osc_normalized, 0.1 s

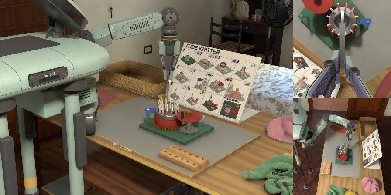R 713 16 211, 0 0 -100, -71 70 0, 9. Base. Camera -648 -1124 763, 69 64 -34, 68 -73 1

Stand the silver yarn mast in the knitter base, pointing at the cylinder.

[0.000, 0.000, -0.050, 0.000, 0.000, 0.000, 0.99, 0.000, 0.000, 0.000]
